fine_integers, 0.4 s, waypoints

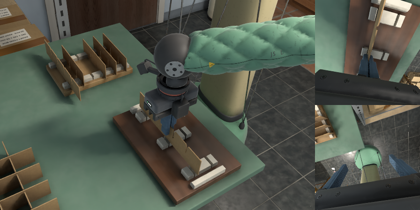R 420 -81 239, 0 0 -100, 0 -100 0, 110. L 555 516 76, 0 0 -100, -100 -6 0, 1. Camera 887 974 696, -39 -60 -70, -87 50 6
41983,-8146,23912,31397,1,-31,11000,55495,51583,7562,22817,-21590,48,118

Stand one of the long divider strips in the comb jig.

41985,-8144,23908,31406,1,-16,11000,55532,51666,6750,22948,-21552,-32,0
